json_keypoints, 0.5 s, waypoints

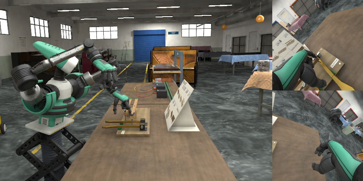R 538 -259 1183, -1 0 -100, 97 -24 -1, 31, tips 15 24 125, 24 69 125, 7 70 125, -10 40 66, -22 39 60. L 499 5 974, 0 0 -100, -100 6 0, 58, tips 15 0 124, 15 -101 124, 6 -43 74, -10 -40 66, -21 -39 59. Base. Camera 1030 -1335 1376, -31 93 -18, 95 31 -2
{"right": {"points": [539.4, -259.3, 1302.9, 513.8, -253.1, 1183.1, 563.0, -265.4, 1182.7], "thumb": [14.9, 23.9, 124.6], "index": [23.7, 69.3, 125.0], "middle": [6.6, 69.8, 124.7], "ring": [-9.9, 40.1, 65.9], "little": [-21.5, 39.2, 59.6]}, "left": {"points": [498.2, 5.1, 1094.3, 460.0, 7.4, 974.2, 537.4, 2.7, 974.5], "thumb": [15.0, 0.3, 124.3], "index": [15.3, -101.2, 123.9], "middle": [6.2, -43.3, 74.2], "ring": [-9.7, -40.1, 65.6], "little": [-21.4, -39.2, 59.3]}, "base": [0.0, 0.0, 0.000]}

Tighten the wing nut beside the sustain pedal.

{"right": {"points": [538.7, -258.9, 1303.2, 513.1, -252.8, 1183.4, 562.5, -265.1, 1183.0], "thumb": [14.8, 23.9, 124.6], "index": [23.7, 69.2, 125.0], "ring": [-9.8, 39.9, 65.1], "little": [-21.4, 39.2, 59.7]}, "left": {"points": [507.1, 33.5, 1094.2, 471.5, 35.8, 974.2, 543.0, 31.4, 974.3], "thumb": [15.4, 0.5, 124.1], "index": [15.3, -89.2, 125.9], "middle": [6.2, -43.3, 74.3], "little": [-21.2, -39.3, 59.4]}, "base": [-0.2, 0.0, 0.000]}
